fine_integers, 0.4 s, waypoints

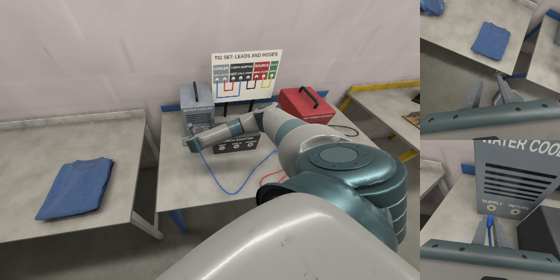R 694 -354 907, 68 -34 -65, -45 -89 1, 17. L 481 417 1220, 35 -16 -92, 2 -98 18, 42. Base. Head -37 50. Camera 116 -45 1647, 51 -39 -77, -60 -80 0
69360,-35414,90677,26171,-6171,11996,1742,48115,41724,122027,29197,814,5288,4233,0,0,0,-6468,8730

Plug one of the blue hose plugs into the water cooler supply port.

69960,-35616,89877,25435,-5820,13529,0,48133,41722,122039,29201,813,5290,4233,-20,-17,-1,-6344,8731
